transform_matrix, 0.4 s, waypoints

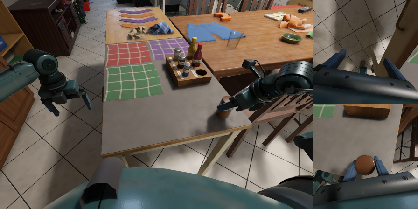R 370 -355 803, 47 17 -87, 34 -94 0, 47. L 543 195 755, 0 0 -100, 0 -100 0, 110. Base. Head -16 48. Camera 105 -21 1185, 64 -18 -74, -27 -96 0
right matrix: 0.814 0.339 0.471 0.370 0.292 -0.941 0.173 -0.355 0.501 -0.003 -0.865 0.803; gripper: 0.047
left matrix: 1.000 0.001 0.000 0.543 0.001 -1.000 0.000 0.195 0.000 0.000 -1.000 0.755; gripper: 0.110
base: 0.000 0.000 0.000
head: -0.276 0.837

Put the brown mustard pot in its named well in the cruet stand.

right matrix: 0.818 0.332 0.470 0.372 0.289 -0.943 0.163 -0.356 0.498 0.002 -0.867 0.811; gripper: 0.042
